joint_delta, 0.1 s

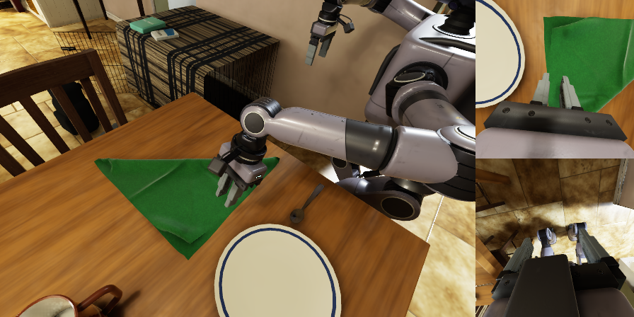R joints 103 6 -85 86 103 -97 81, 403 18 889, 0 0 -100, 0 -100 0, 94. L joints 60 118 -68 101 -94 75 70, 230 682 831, 7 31 -95, 99 -14 3, 24. Torso joints 208. Camera 40 888 1278, 42 -51 -75, -73 -68 6

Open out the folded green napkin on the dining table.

L503498481461494452382500
